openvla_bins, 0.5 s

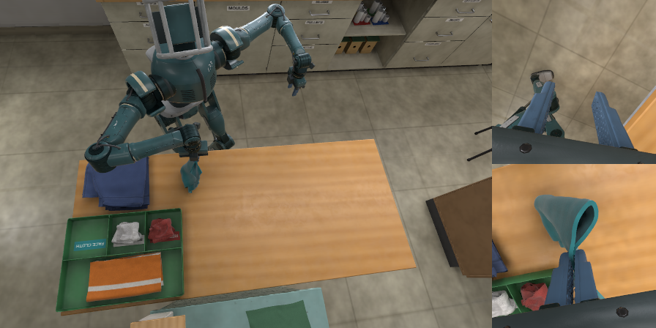R -213 -23 1146, -9 38 92, 99 -7 12, 4. L 243 -390 1429, -8 39 92, 35 87 -34, 44. Base. Camera 1323, 8 -38 -92

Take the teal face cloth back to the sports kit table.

158 133 151 128 128 128 0 128 128 128 128 128 128 102 128 128 128
